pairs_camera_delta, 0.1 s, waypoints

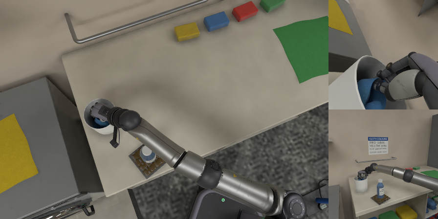R -251 24 901, -32 15 93, -83 -52 -20, 0, tips 12 38 103, 19 44 105, 5 45 105, -11 38 103. Camera 1877, 1 -32 -95

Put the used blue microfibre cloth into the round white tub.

position x=-1 y=+8 z=+24 rotation rx=-0.2 ry=+0.2 rz=-0.1 thumb thumb_x=+7 thumb_y=+33 thumb_z=-23 index index_x=-3 index_y=-22 index_z=-13 middle middle_x=-1 middle_y=-13 middle_z=-7 ring ring_x=+0 ring_y=+1 ring_z=+0
